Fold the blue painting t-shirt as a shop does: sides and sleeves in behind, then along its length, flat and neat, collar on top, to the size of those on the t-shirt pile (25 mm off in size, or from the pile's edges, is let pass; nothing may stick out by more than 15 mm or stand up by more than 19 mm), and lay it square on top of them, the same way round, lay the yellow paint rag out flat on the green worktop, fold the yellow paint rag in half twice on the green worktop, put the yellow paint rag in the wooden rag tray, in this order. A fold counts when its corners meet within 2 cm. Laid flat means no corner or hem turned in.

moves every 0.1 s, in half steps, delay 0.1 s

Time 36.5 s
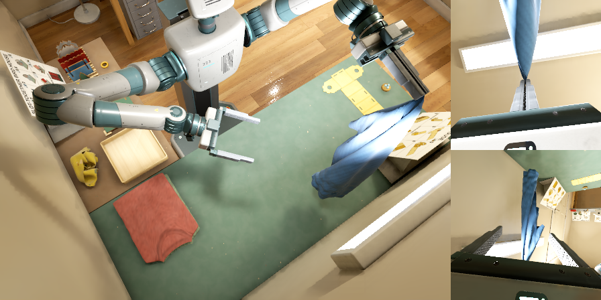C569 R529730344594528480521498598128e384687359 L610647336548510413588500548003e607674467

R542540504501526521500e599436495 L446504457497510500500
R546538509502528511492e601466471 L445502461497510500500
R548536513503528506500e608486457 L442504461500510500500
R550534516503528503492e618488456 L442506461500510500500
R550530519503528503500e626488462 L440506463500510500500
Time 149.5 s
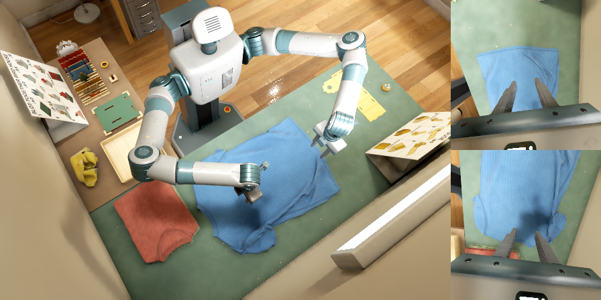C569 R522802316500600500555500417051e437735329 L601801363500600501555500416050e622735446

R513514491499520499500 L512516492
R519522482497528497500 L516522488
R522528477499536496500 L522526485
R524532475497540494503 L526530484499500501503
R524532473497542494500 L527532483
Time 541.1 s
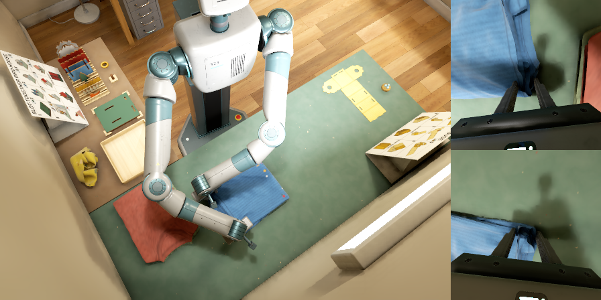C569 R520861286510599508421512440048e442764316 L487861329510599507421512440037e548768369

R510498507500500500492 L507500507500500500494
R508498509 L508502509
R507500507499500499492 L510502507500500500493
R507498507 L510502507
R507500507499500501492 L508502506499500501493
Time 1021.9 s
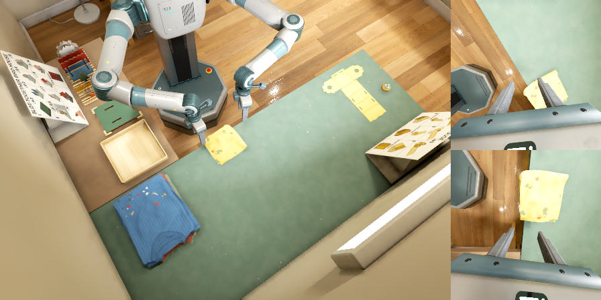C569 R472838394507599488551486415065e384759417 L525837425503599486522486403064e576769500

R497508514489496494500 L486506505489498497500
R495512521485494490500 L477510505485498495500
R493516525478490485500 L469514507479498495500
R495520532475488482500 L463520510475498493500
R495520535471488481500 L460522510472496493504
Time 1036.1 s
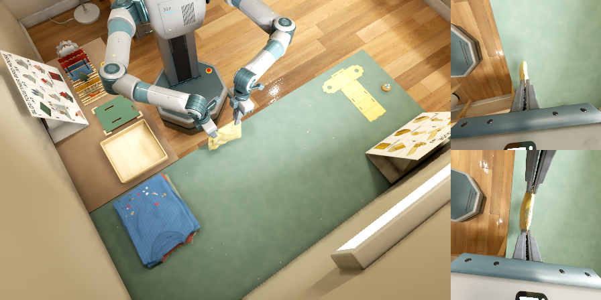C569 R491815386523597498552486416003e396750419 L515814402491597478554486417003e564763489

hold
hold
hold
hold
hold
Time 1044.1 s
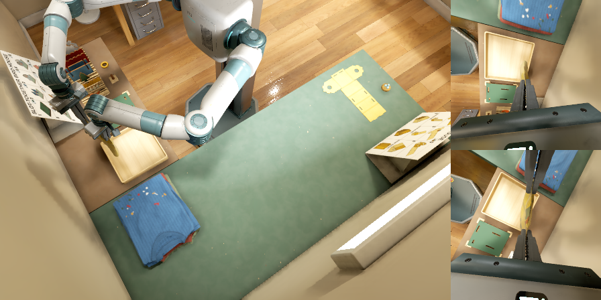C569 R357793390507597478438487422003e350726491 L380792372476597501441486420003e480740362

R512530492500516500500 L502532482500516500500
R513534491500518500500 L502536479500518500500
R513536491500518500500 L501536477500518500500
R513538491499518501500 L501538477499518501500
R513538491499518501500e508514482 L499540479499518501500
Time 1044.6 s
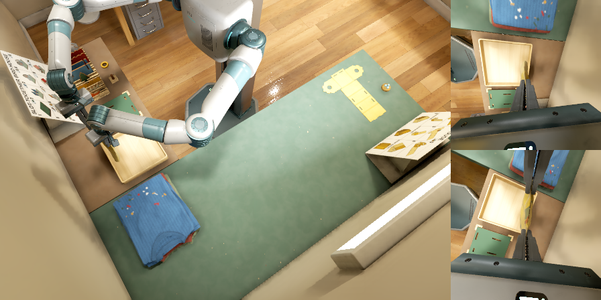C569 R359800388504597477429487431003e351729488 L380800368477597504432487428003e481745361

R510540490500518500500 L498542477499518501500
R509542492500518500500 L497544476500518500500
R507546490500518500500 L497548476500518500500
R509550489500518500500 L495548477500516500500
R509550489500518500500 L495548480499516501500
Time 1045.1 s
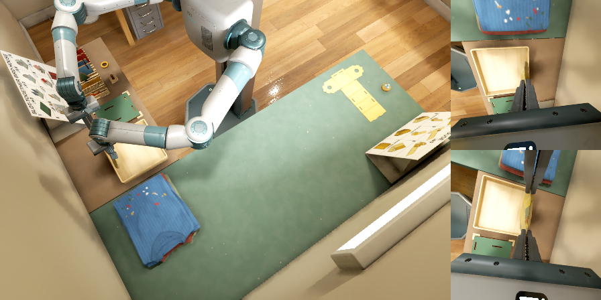C569 R361810385501597477421487441003e352732485 L379809362477597507423487438003e480751362

R507546490500516500500 L495546483499514501500
R506542492 L496542487497510500500
R504538496e508522482 L499540493
R504536502499502501500 L503536497500502500500
R505532506 L507532502
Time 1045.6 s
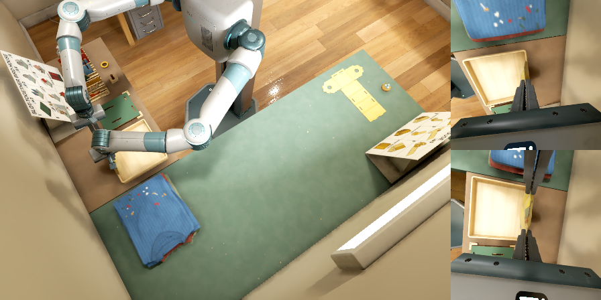C569 R362820383499597477416487447003e353737482 L378820359478597508418486444003e478756363

R512528510 L514526506499500501500
R517522512499500501500 L517522512
R522516515497500503500 L522516515497500503500
R523514519 L525514518
R526512522498502504500 L528512518498500504500
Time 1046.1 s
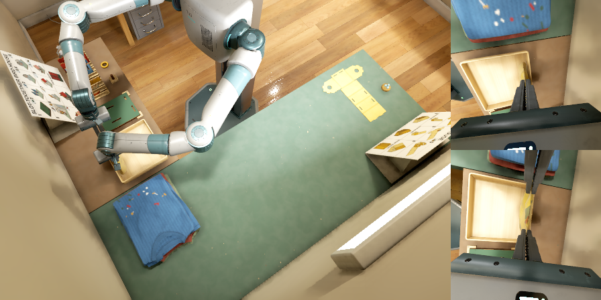C569 R365825385498597476416485448003e352739483 L381825360477597507418485445003e483759361

R528514521 L526514519
R528516521498502504500 L528516521498500504500
R529518519497502506500 L529518519497500506500
R528520521496502507500e500498500 L530518521496498507500
R529520519494502508500 L529518519496498507500
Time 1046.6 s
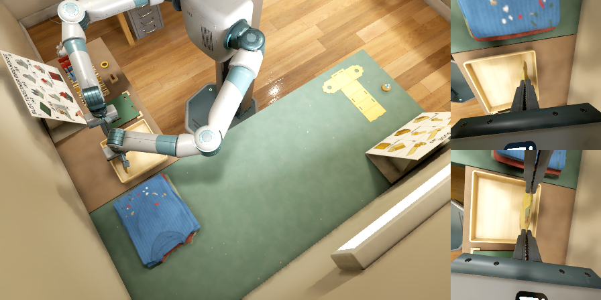C569 R370829389494596474416481449003e351738485 L386829364474596505419481445003e491762358

R529522519494502508500 L529520519496498507500
R529526519494502508500 L526522519496498507500
R528526518494502508500 L526524519495498510500
R528524518494502508500 L523524519495498510500
R526524519494502508500 L526526519495498510500
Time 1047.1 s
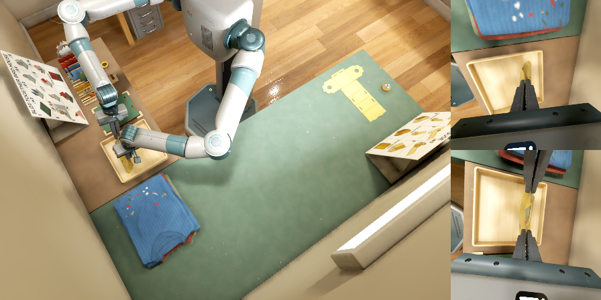C569 R376835392488595470417474451003e351739484 L392834368468595501421474444003e499766355

R525526518494502508500 L526526519494500508500
R525526518494502508500 L526526519493500510500
R525528518494502508500 L525528518493498510500
R525528518494502508500 L525530518494498508500
R522528518494502508500 L523528516495498510500
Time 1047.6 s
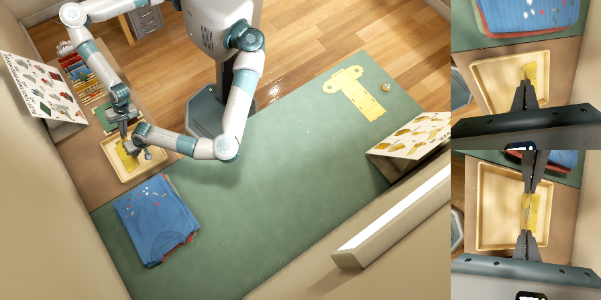C569 R381841396482592466418467454003e352743483 L397840371461592496424466444003e507770354

R521528516494502508500 L522530518497498508500
R519530515494502508500e509524483 L523530516494498508500e515520502
R519532515494502508500 L521530516496498507500
R521530513494502508500 L519528515494498508500
R521528513494502508500 L519526515496498507500
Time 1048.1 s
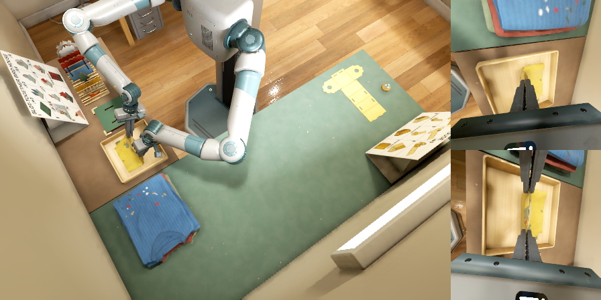C569 R386848399476589463419460457003e353748481 L402847375456589493427460444003e513775354

R518526513496502507500 L518526513496500507500
R517526512496502507500 L518526511496500507500
R514524512496502507500 L515526510496498507500
R514522512 L514524509496498507500
R511518509497500506500 L510520507
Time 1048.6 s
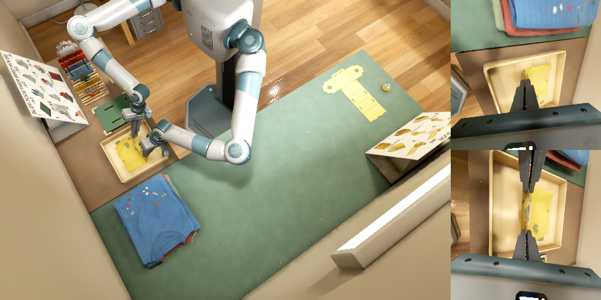C569 R389854401470587460421454459003e355754478 L406853377451587489430454445003e517781355

R510516507497500506500 L510516507496500504500
R508514509 L507512507
R507510507 L505510506497500503500
R503510506499502501500
hold
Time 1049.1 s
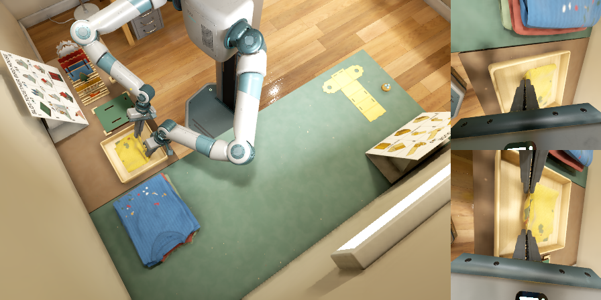C569 R391857402468585459422451460003e356758477 L407856378449585487432451446003e519784356

hold
R500500503500500500500 L501498501
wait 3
R500498503
hold
L499500501
hold
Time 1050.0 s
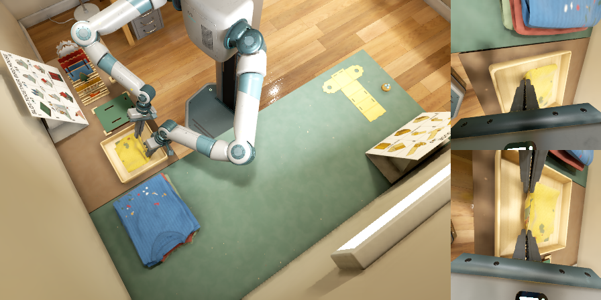C569 R391857402467585459422451460003e356758477 L407857378449585487432451446003e520784356

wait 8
R503500503506498492514 L503500503506500492515
R505500506512496483509 L504500504511502482509
R505498506516496477500 L504500504515504475500
R505498506516494474506e488472514 L505500509516506474505
R507498504518494472500 L507500507516506474500
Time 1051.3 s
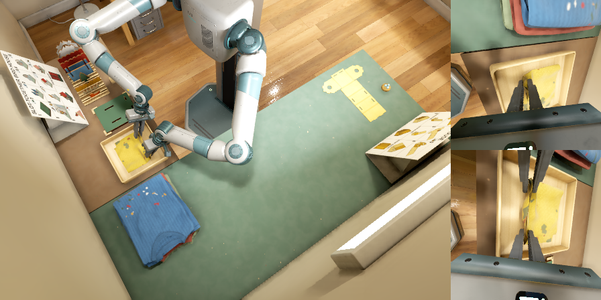C569 R392858403476590464419461456015e354755479 L408857378457590493427461444012e515780355

R510498505518494472506 L508500509518506472512
R510498507516496474500 L508498506518506472500
R510498507516496474500 L507498507516506474500
R504500507515496475500 L505498506515504475500
R503498503514494476500 L503500506513504479500
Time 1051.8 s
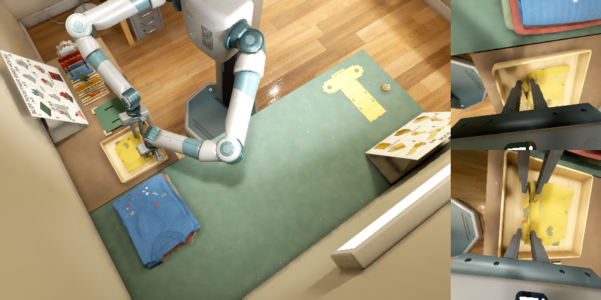C569 R393858404496597476415484449024e353752482 L409858379476597507419484444024e506776356

R503500503511494479500 L503500503512504481500
R504500504511496482500 L503500503511504482500
R508500506509498486500e501508499 L508498506509504486500
R511498509506498492500 L511498509506502492500
R514498509503498494500 L515498510503502494500
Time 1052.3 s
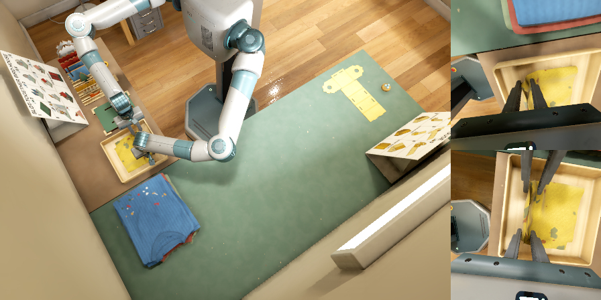C569 R394858404510598484416500446024e352753483 L410858380489598516416500446024e500775357

R517498509502498496500 L515500510502500496500
R515498510502500496500 L515500510502500496500
R514500512503500497500 L514500512503500497500
R512500510503500497500 L514500512503502497500
R512500510503498497500 L514500512503502497500
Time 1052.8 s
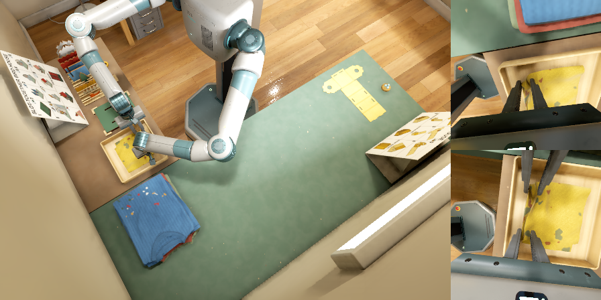C569 R397858406514598486416504445024e352754483 L413858382493598518416504446024e501775357

R510502507 L511500509
R507504507 L507504504
R504506504 L503504503
L501506501
R501504501
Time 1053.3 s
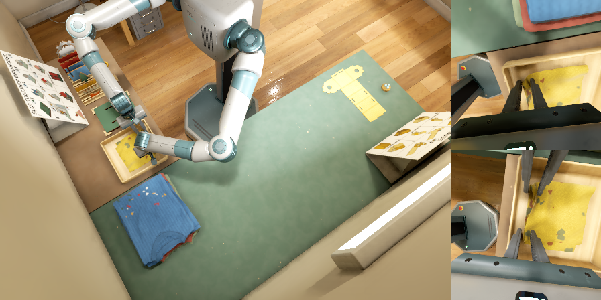C569 R399859407515598487417505445024e352755483 L414859383494598519415505447024e501776357

R501498501 L501498501
R501484501 L501484501
R500468500 L501468501
R499458501499502501500 L500458500
R499454501e497472503 L500454500499500501500
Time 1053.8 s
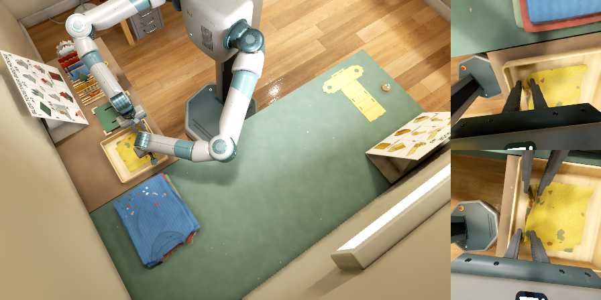C569 R398857407515598487417505445024e352753483 L414857382494598519415505447024e502774356

R500454500 L499452501
R500454497499502501504 L499450499499500501504
R485460492501512504500 L498450486497508503500
R469464488503524506500 L498448472494518505505
R457468486505532509500 L497448462493524507500
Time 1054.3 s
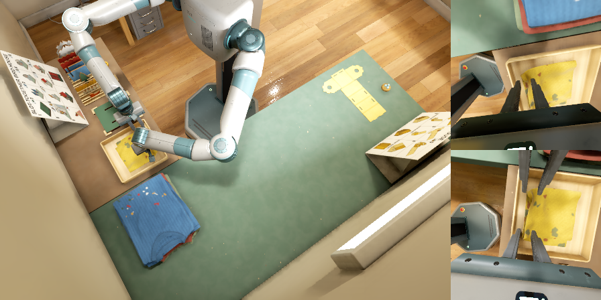C569 R397847406512598486414503448028e351746484 L414847381492598518414503449033e503768355

R454468486505536509500e510470485 L497448459491526505504
R454468486507536510500 L497450459491528505500
R454468486505538509505 L497448459493528507503
R451466486505538509500 L497450459493528507500
R454468488505536509497 L497450459494526505500
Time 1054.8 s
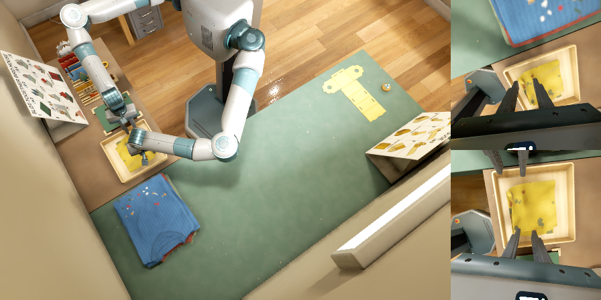C569 R387841402502599488404499473033e353740482 L413836372491599514406496467040e504762353

R468476492505524506500 L498466472494518503500
R485488498503512503500
hold
R500498503 L500496503
hold
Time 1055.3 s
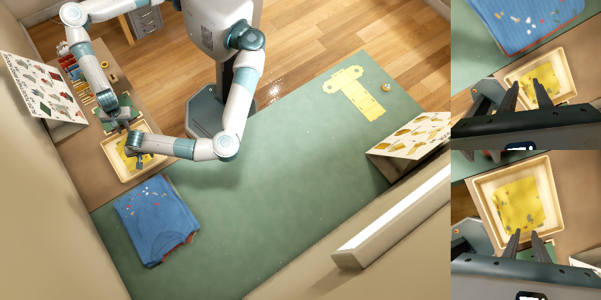C569 R382838401498600491401497487030e354738480 L413831367490599512403493477040e504759353

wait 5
R500500503
hold
hold
R500498503
hold
hold
hold
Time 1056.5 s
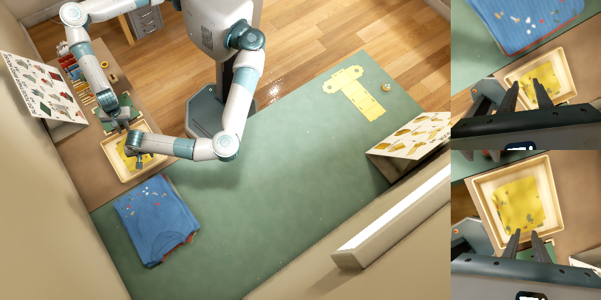C569 R381838401498600491401497487030e354738481 L413831367490599512403493477040e504759353

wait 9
R500498503500502500500
R500500503500504500500
R499500501500506500500
R499502501499510499500
R497504500500514497500
R496506498500518497500
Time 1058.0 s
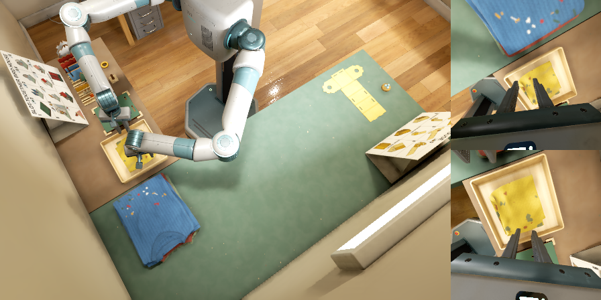C569 R381838401498600491400498492030e354738481 L413831367490599512403493477040e504759353

R494506497500524494500
R494504497500528494500
R492504497500532494500e503508494
R493506496500536494500 Le496496501
R492508494499540493500
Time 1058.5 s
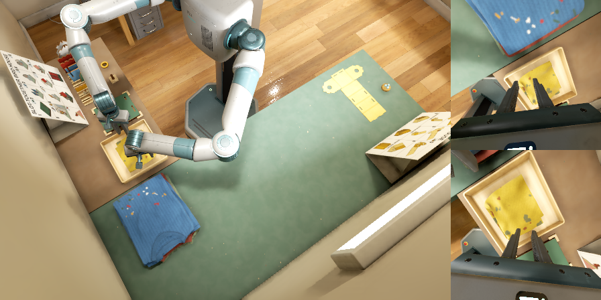C569 R379840399501600492401502516030e354740480 L413831367490599512403493477040e504759353

R492510494499544493500
R490512493500546492500
R490512493500546492500
R492512491500546492500
R492510491499546493500
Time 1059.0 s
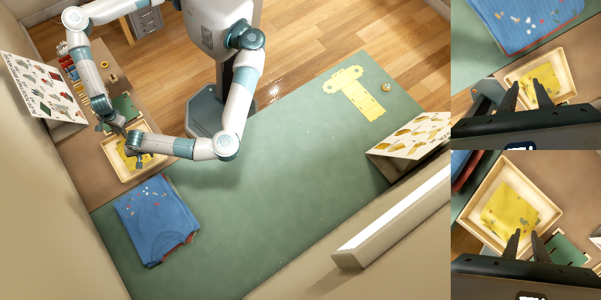C569 R377843398504600491411507545030e354743480 L413831367490599512403493477040e504759353

R492510491499546493500e503516494
R490510493500546492500
R490512493500546492500
R492510494500546492500
R492512494499544493500e501512499
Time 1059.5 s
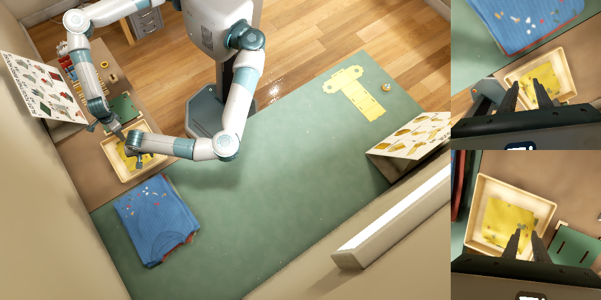C569 R375846396506599490433512573030e354746480 L413831367490599512403493477040e504759353

R492510497499540493500
R492512497499530496500
R492512497499522499500
R493512496499516499500
R493512496499516499500
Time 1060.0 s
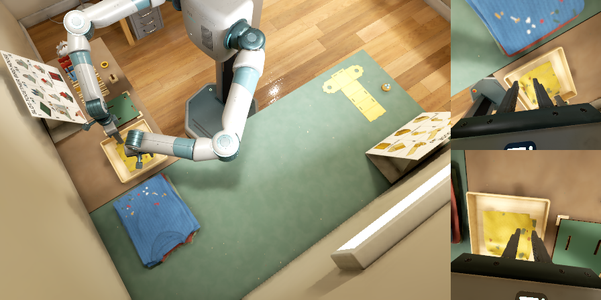C569 R373849394507599488451514586030e354747480 L413831367490599512403493477040e504759353

R494512497497514500500
R494512497497514500500
R493512498497514500500
R493512498499514499500
R493512498499514499500
